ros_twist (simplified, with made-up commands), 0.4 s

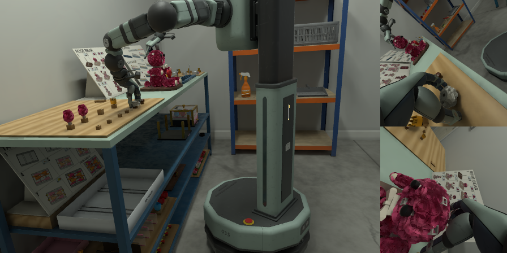R 686 5 970, 24 -4 -97, 18 98 1, 60, tips 12 -10 103, 13 88 104, 5 36 63, -8 34 55. L 290 455 809, 0 0 -100, -51 86 0, 54, tips 13 -4 105, 20 -71 105, 5 -71 105, -8 -34 55. Base. Camera -654 1120 1026, 66 -69 -28, -73 -68 -7

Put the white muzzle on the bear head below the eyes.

right_twist: {linear: {x: 0.000, y: 0.000, z: 0.000}, angular: {x: 0.00, y: 0.00, z: 0.00}}
right_gripper: {position: 0.060}
right_thumb: {thumb_x: 0.000, thumb_y: 0.000, thumb_z: 0.000}
right_index: {index_x: 0.000, index_y: 0.000, index_z: 0.000}
right_middle: {middle_x: 0.000, middle_y: 0.000, middle_z: 0.000}
right_ring: {ring_x: 0.000, ring_y: 0.000, ring_z: 0.000}
left_twist: {linear: {x: 0.000, y: -0.001, z: -0.002}, angular: {x: 0.00, y: 0.00, z: 0.00}}
left_gripper: {position: 0.050}
left_thumb: {thumb_x: 0.000, thumb_y: -0.018, thumb_z: -0.001}
left_index: {index_x: 0.000, index_y: 0.002, index_z: 0.000}
left_middle: {middle_x: 0.000, middle_y: 0.000, middle_z: 0.000}
left_ring: {ring_x: 0.000, ring_y: 0.001, ring_z: 0.002}
cmd_vel: {linear: {x: 0.000, y: 0.000}, angular: {z: 0.000}}
